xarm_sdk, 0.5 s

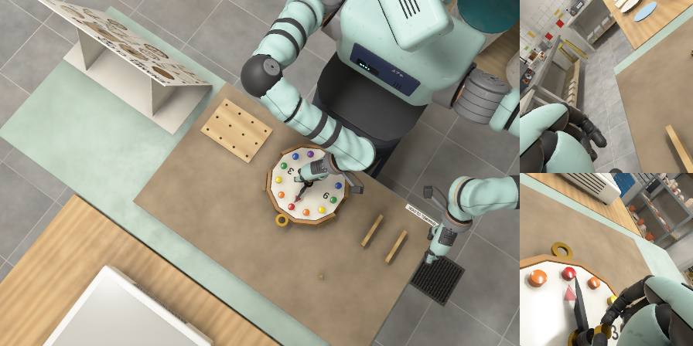R 433 -1 79, 0 0 -100, 64 -77 0, 4, tips 15 27 90, 16 49 92, 5 38 52. L 423 333 142, 0 0 -100, -94 -33 0, 16, tips 14 -20 91, 14 -59 91, 5 -37 62. Base. Camera 753 43 1289, -21 -13 -97, -57 82 1
right.set_servo_cartesian([433.3, -1.2, 78.9, -179.9, 0.1, 39.5])
right.set_gripper_position(41)
right.move_thumb(15.1, 26.7, 89.9)
right.move_index(16.0, 48.5, 91.7)
right.move_middle(5.2, 37.8, 52.5)
left.set_servo_cartesian([422.9, 332.7, 142.4, -179.8, 0.1, -70.6])
left.set_gripper_position(166)
left.move_thumb(13.7, -19.5, 90.9)
left.move_index(14.0, -59.3, 91.4)
left.move_middle(5.0, -36.5, 62.4)
base.move(0.0, 0.0, 0.0)

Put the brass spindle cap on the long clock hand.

right.set_servo_cartesian([433.4, 0.3, 73.2, -179.9, 0.1, 39.5])
right.set_gripper_position(0)
right.move_thumb(15.7, 31.4, 87.6)
right.move_index(16.7, 43.0, 89.0)
right.move_middle(5.2, 37.9, 52.4)
left.set_servo_cartesian([423.1, 332.5, 142.4, -179.8, 0.1, -70.6])
left.set_gripper_position(170)
left.move_thumb(14.0, -19.0, 91.3)
left.move_index(13.3, -59.8, 91.6)
left.move_middle(4.7, -36.6, 62.0)
